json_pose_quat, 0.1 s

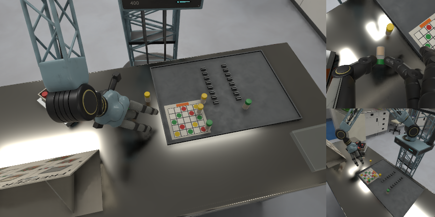R 638 -83 943, -45 26 -85, 50 86 0, 14, tips 0 -20 175, 30 95 176, 0 17 177, -30 98 175. Camera 1022 31 1583, -51 2 -86, 4 100 0
{"arm": {"position": [0.638, -0.083, 0.943], "rotation": [0.262, -0.251, -0.929, -0.071], "gripper": 0.014, "thumb": [0.000, -0.020, 0.175], "index": [0.030, 0.095, 0.176], "middle": [0.000, 0.017, 0.177], "ring": [-0.030, 0.098, 0.175]}}

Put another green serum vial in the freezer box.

{"arm": {"position": [0.638, -0.080, 0.952], "rotation": [0.179, -0.289, -0.939, -0.054], "gripper": 0.000, "thumb": [0.000, -0.011, 0.172], "middle": [0.000, 0.005, 0.172], "ring": [-0.030, 0.095, 0.176]}}
